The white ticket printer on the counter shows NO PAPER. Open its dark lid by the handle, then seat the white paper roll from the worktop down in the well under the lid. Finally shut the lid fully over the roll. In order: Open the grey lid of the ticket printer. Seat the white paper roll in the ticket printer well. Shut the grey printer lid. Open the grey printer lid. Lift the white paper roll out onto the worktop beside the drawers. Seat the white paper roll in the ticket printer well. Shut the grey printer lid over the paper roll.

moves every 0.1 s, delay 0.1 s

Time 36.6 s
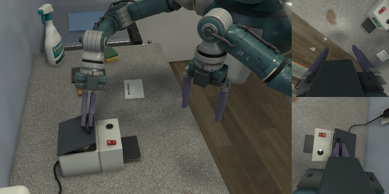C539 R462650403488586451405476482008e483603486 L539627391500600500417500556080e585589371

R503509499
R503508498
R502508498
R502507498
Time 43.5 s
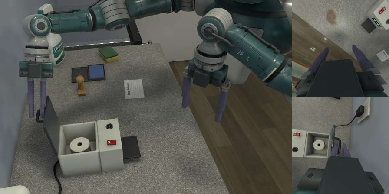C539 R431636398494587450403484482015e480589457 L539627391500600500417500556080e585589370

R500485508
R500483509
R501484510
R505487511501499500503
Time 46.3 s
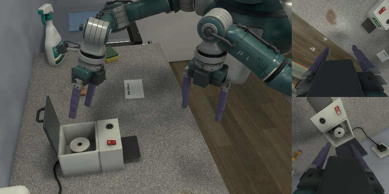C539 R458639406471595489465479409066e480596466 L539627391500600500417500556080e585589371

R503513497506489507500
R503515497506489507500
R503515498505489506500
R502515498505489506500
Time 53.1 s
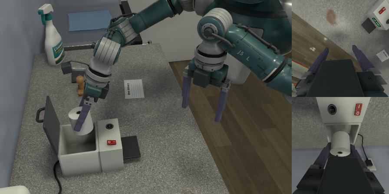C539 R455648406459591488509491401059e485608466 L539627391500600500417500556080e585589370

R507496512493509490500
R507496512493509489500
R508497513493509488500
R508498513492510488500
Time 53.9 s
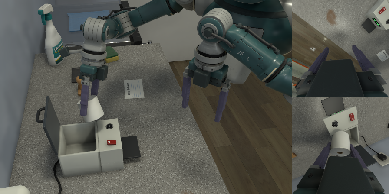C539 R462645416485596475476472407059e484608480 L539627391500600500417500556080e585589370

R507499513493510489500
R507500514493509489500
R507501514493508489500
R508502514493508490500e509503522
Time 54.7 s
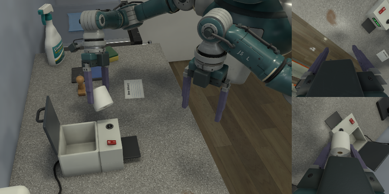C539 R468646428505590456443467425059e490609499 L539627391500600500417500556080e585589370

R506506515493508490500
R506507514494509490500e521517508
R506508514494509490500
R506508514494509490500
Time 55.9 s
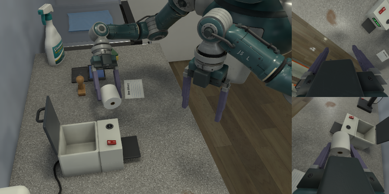C539 R474658442518565426409483463059e513624508 L539627391500600500417500556080e585589370

R501516504494507491500
R501516503495507492500
R500516502496506494500
R500516502496505495500
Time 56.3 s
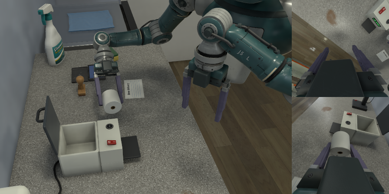C539 R475665444518556419404493474059e517627507 L539627391500600500417500556080e585589370

R500515501497504496500
R500516500498503496500
R500516500499502497500
R500515500499502498500
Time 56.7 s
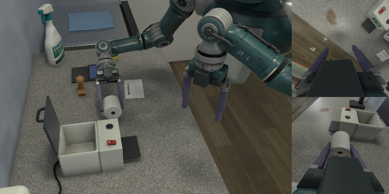C539 R475672444517552416402498479059e518629504 L539627391500600500417500556080e585589370

R500513501499502499500
R500512500499501499500
R499508500500501499500
R500504500
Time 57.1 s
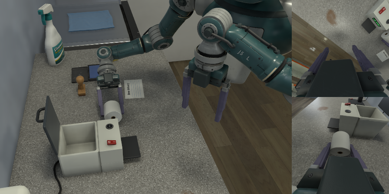C539 R475677444516550415402500481059e518630502 L539627391500600500417500556080e585589370

R500501500500500500500
R500500500
hold
hold
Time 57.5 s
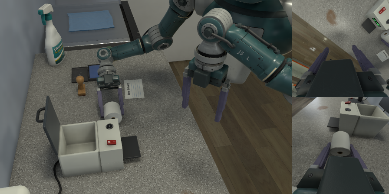C539 R475678444516550415402500481059e517630501 L539627391500600500417500556080e585589370

R500502500
R500504500
R500505500
R500504500
R500503500
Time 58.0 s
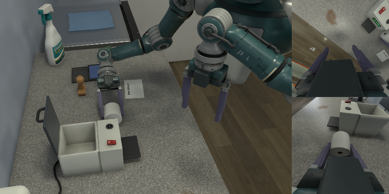C539 R475679444516550415402500481059e517630501 L539627391500600500417500556080e585589370

R500502500
hold
R500501500500500500514
R500500500500500500513
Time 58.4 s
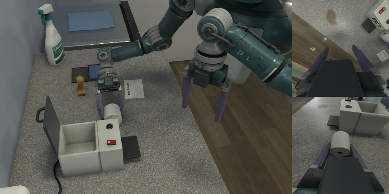C539 R475680444516550415402500481059e517631500 L539627391500600500417500556080e585589370

hold
hold
hold
hold
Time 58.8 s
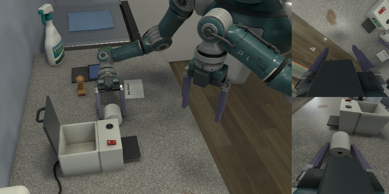C539 R475680444516550415402500481072e517631500 L539627391500600500417500556080e585589370

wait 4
R500497500502500500503
R500494500504500500505
R500491500506500501500
R500489499507500501505
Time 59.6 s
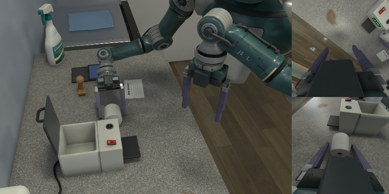C539 R475678444516553417402500481077e517630501 L539627391500600500417500556080e585589370

R501487499508500501500
R500487499509500502500
R500487500509502502500
R500487501510503502500
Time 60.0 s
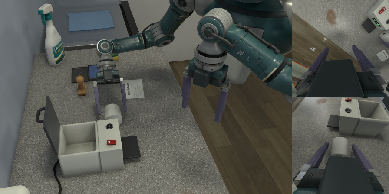C539 R475673444514564424402500481080e519629505 L539627391500600500417500556080e585589370

R500487501511506501500
R500486501511509501500
R500488500511511501500
R500490500511513500500
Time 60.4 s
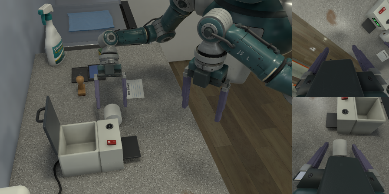C539 R475667444505576435400500492080e520627509 L539627391500600500417500556080e585589370

R499493499510514500500
R499496500509513499500
R499498500509513498500
R499498500509514498500
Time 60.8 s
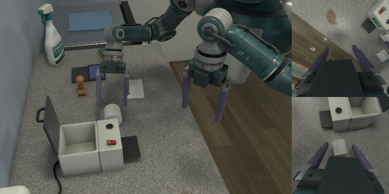C539 R475665444494584446401500511080e521626510 L539627391500600500417500556080e585589370

R499498500508515498500
R499498500507515498500
R499499500507515498500
R500499500507515497500
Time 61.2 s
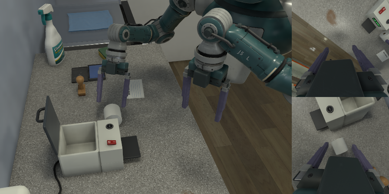C539 R474664444486590459405500532080e519627508 L539627391500600500417500556080e585589371

R500499501506516497500
R500499501505516497500
R501500500505516497500
R501500500504516497500
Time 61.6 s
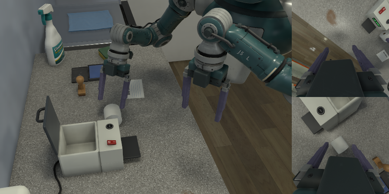C539 R474664444482594470415500553080e516629504 L539627391500600500417500556080e585589371

R501501500503515497500
R502501501503515497500e493500495
R502500501503516497500e489496499
R501500501503516498500e488495499
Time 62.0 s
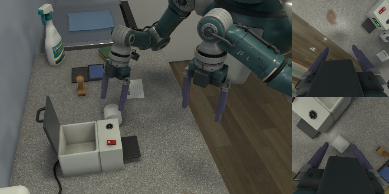C539 R475664445480596479430501571080e514630500 L539627391500600500417500556080e585589371

R501501501503516498500e489496497
R501502500502516497500e490496497
R502501500501515497500e490496497
R502501500501515497500e491496497
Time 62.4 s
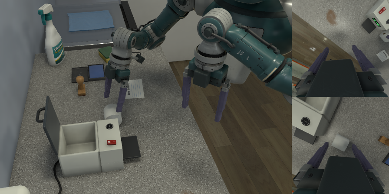C539 R475664445480597488448500585080e510628499 L539627391500600500417500556080e585589371

R502502500501514497500e491496497
R502502501501513497500e491495499
R501502501501511498500e492494500
R501501500501510498500e492494500
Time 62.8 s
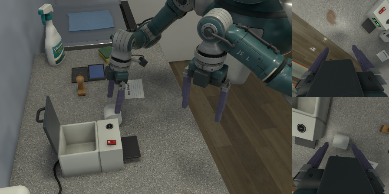C539 R476665445481598493466500594080e506626498 L539627391500600500417500556080e585589371

R502501500500509498500
R502501500500508499500e496497500
R501502500500506499500
R500501500500505499500e495496501
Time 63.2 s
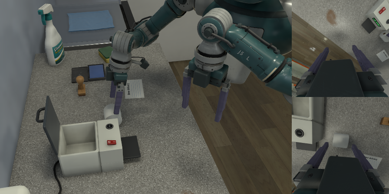C539 R477666445483598496478500598080e504625498 L539627391500600500417500556080e585589371

hold
hold
hold
R499505500
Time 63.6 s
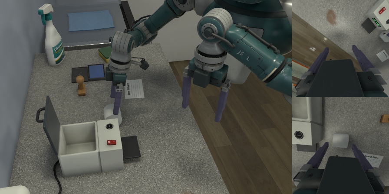C539 R477666445483599497482500598080e502623498 L539627391500600500417500556080e585589370

R498510500e499497503
R498513500
R497513500500500500497
R498515499
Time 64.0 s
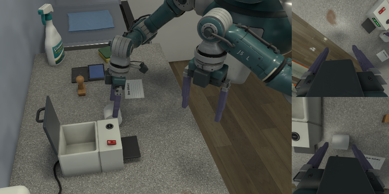C539 R476670445484599497481500598080e502623499 L539627391500600500417500556080e585589370

R498517499500500501496
R498517499
R498515500
R498513500
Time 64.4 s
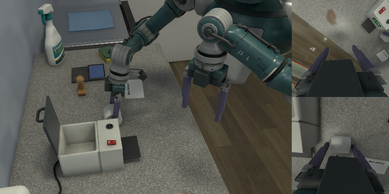C539 R475677445483598497482500598076e504624498 L539627391500600500417500556080e585589370

R499511501
R499506500
hold
hold
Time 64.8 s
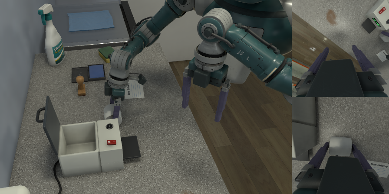C539 R474680445483598497482500598076e505625498 L539627391500600500417500556080e585589370

R500500500500499500494
hold
hold
R500500500500501500494
hold
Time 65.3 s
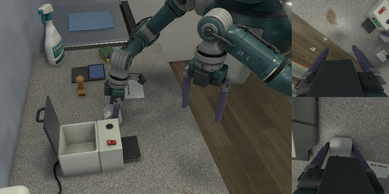C539 R474680445483598497481500598070e505625498 L539627391500600500417500556080e585589370

R500499500500500500494
hold
R500500500500500500494
hold
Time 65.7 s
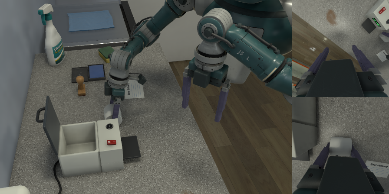C539 R474680445483598497481500598060e505625498 L539627391500600500417500556080e585589370

hold
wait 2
R500495500
R499489500
R498484499
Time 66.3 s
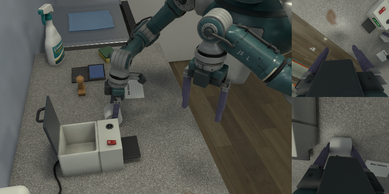C539 R474679445483598497481500598060e505625498 L539627391500600500417500556080e585589370

R498480498
R499475497
R498471496e485489497
R495467494e477482496
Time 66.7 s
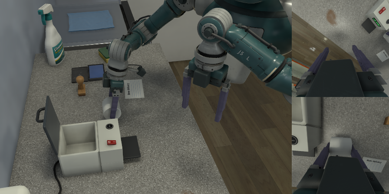C539 R474670444483598497481500598060e502623498 L539627391500600500417500556080e585589370

R492465491e473477493
R490467488e474476489
R489471485e476476487
R488478482e480480483
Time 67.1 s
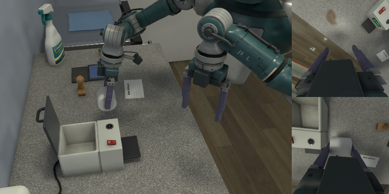C539 R471656440483598497481500598060e492615494 L539627391500600500417500556080e585589370

R487484477e484485479
R487488472e487488473
R486490468e489489469
R485493466e491489468
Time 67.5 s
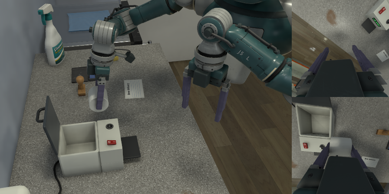C539 R465650430483599498481499598060e485608485 L539627391500600500417500556080e585589371

R484496466e494490469
R485498466e498494467
R485499465e502496464
R487502466e504496466
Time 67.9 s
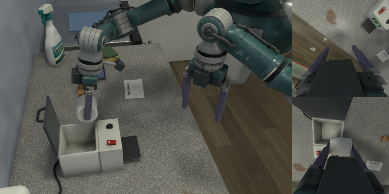C539 R459649416484599497482499598060e482604471 L539627391500600500417500556080e585589371

R488504470
R491505477
R494506482
R497509487
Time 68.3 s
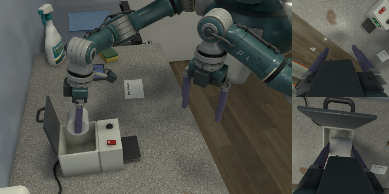C539 R454650405483599497481500598060e484602458 L539627391500600500417500556080e585589371

R498510492
R499507496
hold
hold
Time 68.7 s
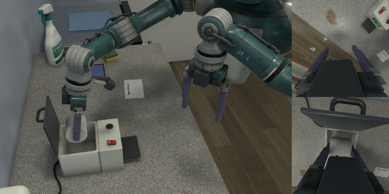C539 R454654402483598497481500598060e485602454 L539627391500600500417500556080e585589371

hold
R500502501
R500505501
R500508501
R500510501
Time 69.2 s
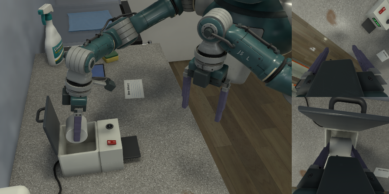C539 R454655402483598497481500598060e486603455 L539627391500600500417500556080e585589371

R500513501
R500515501
R500517501
R501518501
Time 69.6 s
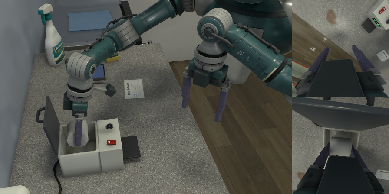C539 R454660402483598497481500598060e486605455 L539627391500600500417500556080e585589371

R501518500
R500518500
R499518500
R499517500
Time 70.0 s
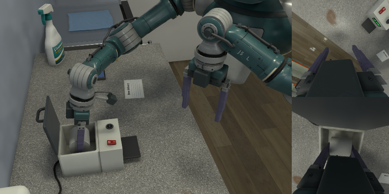C539 R454668403483599497481500598060e488608455 L539627391500600500417500556080e585589371

R500516500
R500514500
R500513500
R500511500
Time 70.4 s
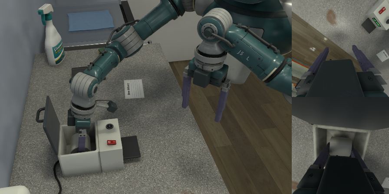C539 R454675403483599497481500598060e490610454 L539627391500600500417500556080e585589371

R500508500
R499506501
hold
R500502500500500500515
